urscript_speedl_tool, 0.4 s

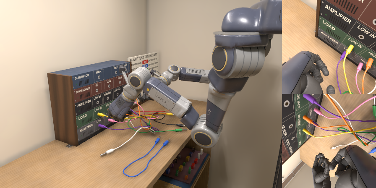R -7 281 1001, -63 -27 -73, -27 96 -12, 12, tips 17 28 107, 17 66 108, 7 44 74, -10 41 66, -21 39 59. L -86 361 923, 12 70 71, 86 -43 28, 12, tips 17 -28 106, 18 -66 108, 6 -43 75, -10 -40 66, -21 -39 60. Base. Camera 1311, 0 28 96, 100 1 0

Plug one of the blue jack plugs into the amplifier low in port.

speedl(in_tool([0.000, 0.000, 0.000, 0.00, 0.00, 0.00]), a=5) # right
rq_move(222) # right
set_thumb([0.000, 0.000, 0.000]) # right
set_index([0.000, 0.000, 0.000]) # right
set_middle([0.000, 0.000, 0.000]) # right
set_ring([0.000, 0.000, 0.000]) # right
set_little([0.000, 0.000, 0.000]) # right
speedl(in_tool([-0.111, 0.055, 0.018, -0.07, -0.26, 0.59]), a=5) # left
rq_move(224) # left
set_thumb([0.000, 0.000, 0.000]) # left
set_index([0.000, 0.000, 0.000]) # left
set_middle([0.000, 0.000, 0.000]) # left
set_ring([0.000, 0.000, 0.000]) # left
set_little([0.000, 0.000, 0.000]) # left
set_base([0.000, 0.000, 0.000])
